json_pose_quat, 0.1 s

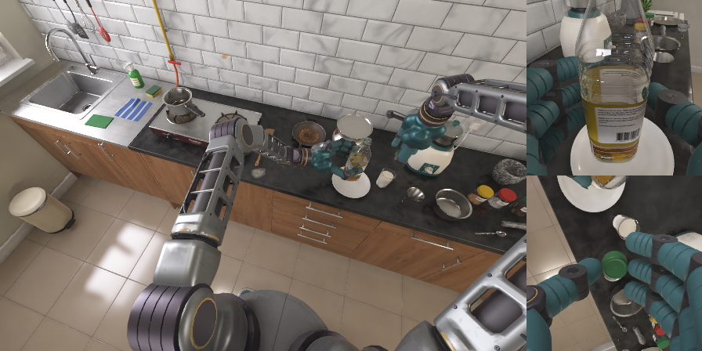R 828 -300 368, 23 -5 -97, 94 -25 23, 33, tips 0 -31 232, 37 26 234, 0 31 235, -37 26 234. L 888 -164 174, 34 -93 -17, -94 -34 0, 73, tips 0 52 232, 37 -49 234, 0 -49 235, -37 -49 234. Camera 48 20 1135, 53 18 -83, 32 -95 0
{"right": {"position": [0.828, -0.300, 0.368], "rotation": [0.091, 0.787, 0.606, 0.076], "gripper": 0.033, "thumb": [0.000, -0.031, 0.232], "index": [0.037, 0.026, 0.234], "middle": [0.000, 0.031, 0.235], "ring": [-0.037, 0.026, 0.234]}, "left": {"position": [0.888, -0.164, 0.174], "rotation": [0.371, 0.627, -0.437, 0.528], "gripper": 0.073, "thumb": [0.000, 0.052, 0.232], "index": [0.037, -0.049, 0.234], "middle": [0.000, -0.049, 0.235], "ring": [-0.037, -0.049, 0.234]}}

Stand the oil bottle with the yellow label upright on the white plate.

{"right": {"position": [0.850, -0.267, 0.355], "rotation": [0.048, 0.791, 0.609, 0.035], "gripper": 0.018, "thumb": [0.000, -0.029, 0.232], "middle": [0.000, 0.027, 0.234], "ring": [-0.037, 0.027, 0.234]}, "left": {"position": [0.875, -0.174, 0.149], "rotation": [0.376, 0.622, -0.442, 0.526], "gripper": 0.058, "thumb": [0.000, 0.027, 0.225], "index": [0.037, -0.035, 0.232], "middle": [0.000, -0.035, 0.232], "ring": [-0.037, -0.035, 0.232]}}
